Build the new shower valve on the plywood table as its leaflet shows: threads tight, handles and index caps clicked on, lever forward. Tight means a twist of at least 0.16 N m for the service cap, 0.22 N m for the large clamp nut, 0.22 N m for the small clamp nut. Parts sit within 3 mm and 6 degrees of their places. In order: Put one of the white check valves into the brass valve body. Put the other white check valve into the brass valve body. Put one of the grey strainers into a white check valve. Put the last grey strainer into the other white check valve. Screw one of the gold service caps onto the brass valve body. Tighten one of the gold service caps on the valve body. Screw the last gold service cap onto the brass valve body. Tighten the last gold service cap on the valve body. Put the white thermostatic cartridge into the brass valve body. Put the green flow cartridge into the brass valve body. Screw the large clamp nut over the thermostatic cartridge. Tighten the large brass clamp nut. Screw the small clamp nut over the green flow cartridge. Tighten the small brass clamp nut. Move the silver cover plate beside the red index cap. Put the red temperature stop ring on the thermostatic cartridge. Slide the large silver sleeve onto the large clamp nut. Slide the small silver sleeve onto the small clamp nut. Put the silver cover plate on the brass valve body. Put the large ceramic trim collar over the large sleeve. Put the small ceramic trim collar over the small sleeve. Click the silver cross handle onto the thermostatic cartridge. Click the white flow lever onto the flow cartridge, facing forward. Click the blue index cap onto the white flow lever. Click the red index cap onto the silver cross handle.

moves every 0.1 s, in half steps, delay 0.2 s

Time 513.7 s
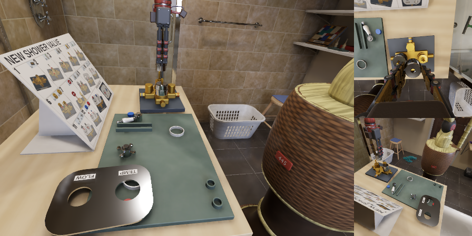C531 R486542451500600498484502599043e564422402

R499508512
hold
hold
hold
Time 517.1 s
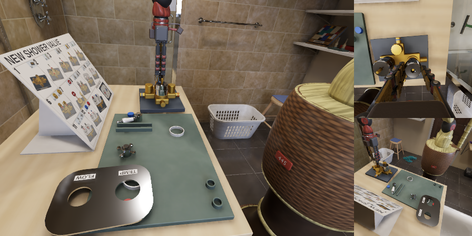C531 R485558456500600500484500599043e559431406

R502502499
R502502499
R502502499
R502502499
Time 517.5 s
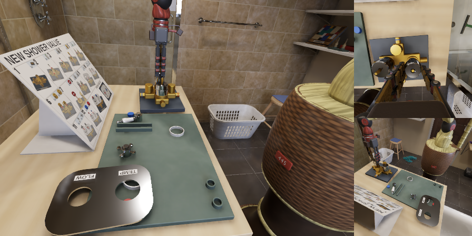C531 R485559456500600500484500599043e558431406

R502504499
R502504499
R502502499
R502502499
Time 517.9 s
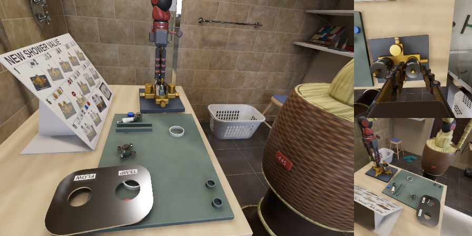C531 R485561456500600500484500599043e558432407

R502502499
R502502499
R502500499
R502502499
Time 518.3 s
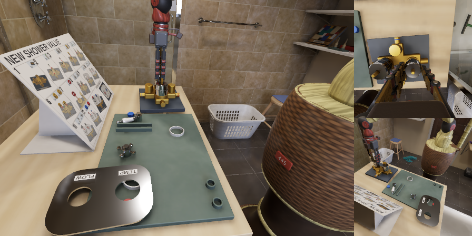C531 R485562456500600500484500599043e557433407

R502502499
R502502499
R502502499
R502502499
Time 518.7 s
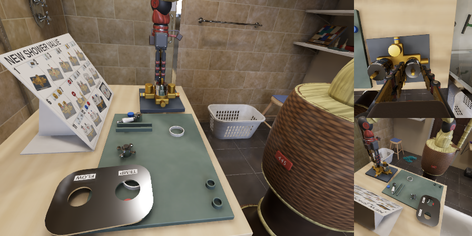C531 R485563456500600500484500599043e557434407

R502502499
hold
hold
R502496499
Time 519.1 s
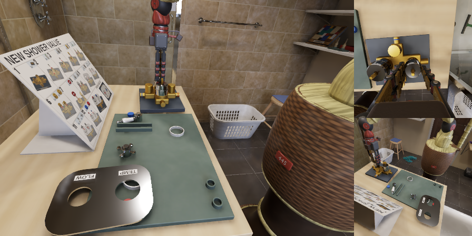C531 R485564456500600501484499599043e557434407

hold
hold
hold
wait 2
R502496499500500500515
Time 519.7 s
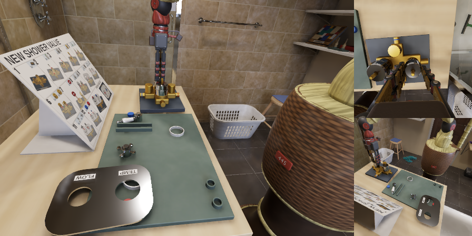C531 R485564456500600501484499599043e557434407

R502496499500500500511
hold
hold
hold
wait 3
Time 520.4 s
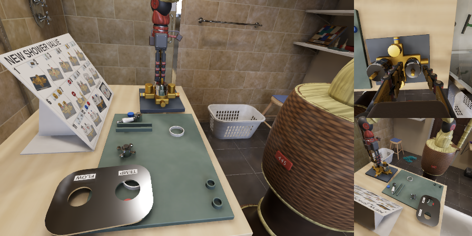C531 R485564456500600501484500599054e557434407

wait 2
R502476499
R503452497500500500505
R503430488500502502500
R504430474500504500509
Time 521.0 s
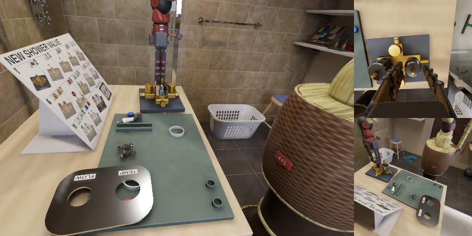C531 R485559456500600501484499599054e558432406

R503450447500514500500
R498478421498524500512
R498496405498530500500
R497498401500530500510
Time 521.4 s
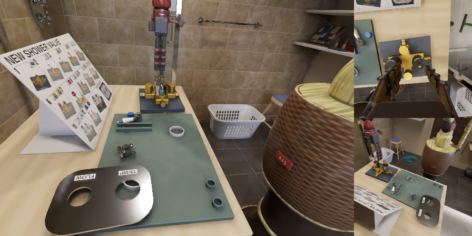C531 R485550445499600500494500600067e562424399

R500498399500528500500
R500498399498528500510
R498498399498530500500
R497498401498530500510
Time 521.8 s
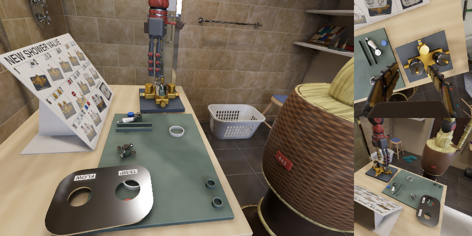C531 R484550424500600501516499599080e563419388

R498498399498528500500
R498498399498528500510
R498498399498530501500
R498498399498530501510
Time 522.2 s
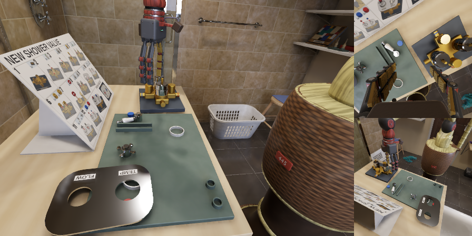C531 R483550402500600501538499593093e563416378

R500498399498528500500
R500500399498528500510
R497504401498528500500
R491506401498528501508
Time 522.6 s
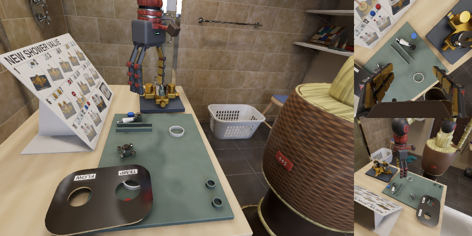C531 R482551380500600501557500582106e563415368

R484510404498530501500
R477514406498530500506
R473520409498528500500
R468524412498528501505
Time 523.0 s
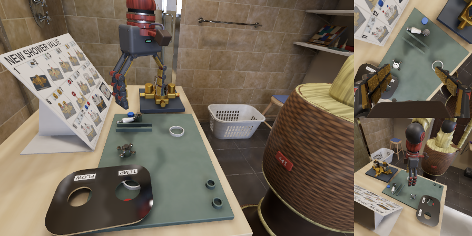C531 R479554359500600500574500567117e560417359

R468528412498530501500
R466526411498530501505
R465526413498530501500
R465528413498528501506
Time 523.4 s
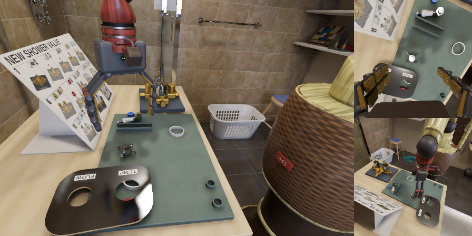C531 R471560340500600500587500549124e552424349

R465528413500528502500
R467530414500528502503
R469542423498522501500
R472552438498514501500
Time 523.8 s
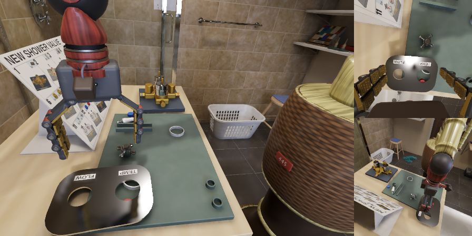C531 R463567321500600501596499528131e545434339

R479552460498508501500
R487542478
R494522492
hold
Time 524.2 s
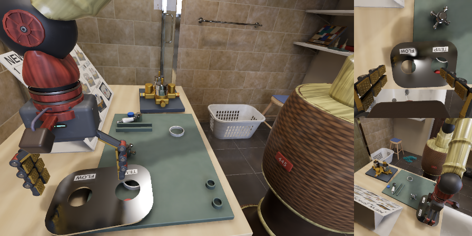C531 R459577311501600500598499521131e540443334

hold
hold
R501498502
hold
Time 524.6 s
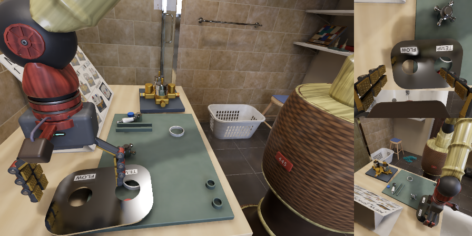C531 R458579310500600500598500521131e539445333

hold
hold
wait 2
R501496504
R501496506
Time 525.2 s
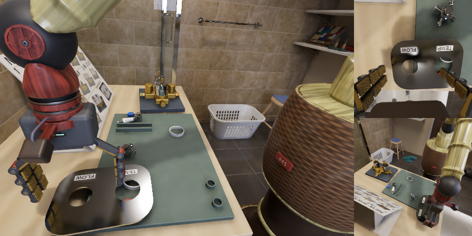C531 R458579310500600500598500521131e539445333

hold
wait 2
R503500503
R503504503
R503506503
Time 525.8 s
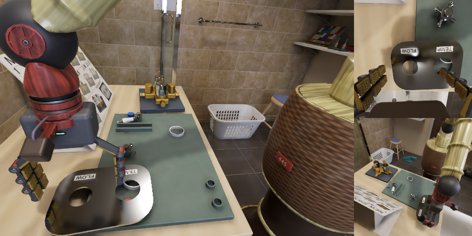C531 R458579310500600500598500521131e539445333

R501508502
R502508500
R504508501502498500500
R503508503
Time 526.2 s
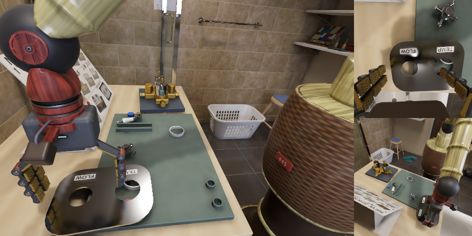C531 R458581311500600500598500521131e538447333

R503508503500500500500
R501508502
R501508502
R501508502
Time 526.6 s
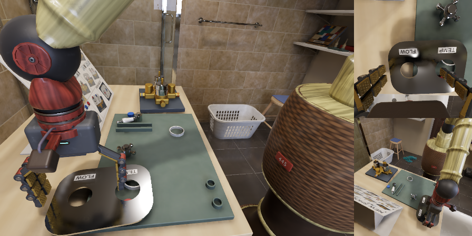C531 R458584311500600500598500522131e538448333

R501506502
R501504502
hold
hold
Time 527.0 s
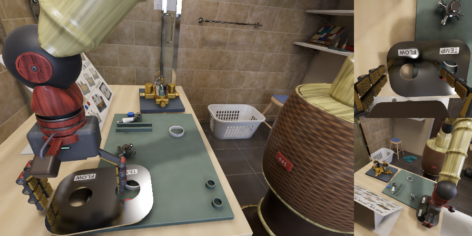C531 R458586311500600500598500522131e537450332

hold
R504496501500500500480
hold
R501496502
hold
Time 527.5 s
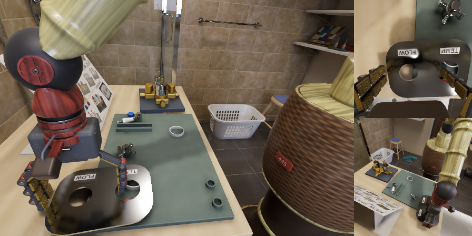C531 R458586311500600500598500522131e537450332

R501496502
hold
hold
hold
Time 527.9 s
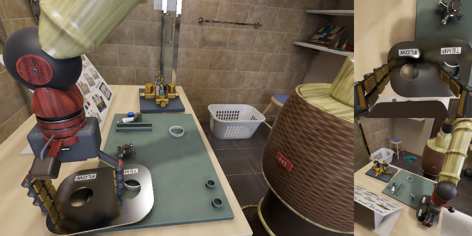C531 R458586311500600500598500522120e537450332

hold
hold
R503484503
R503468503
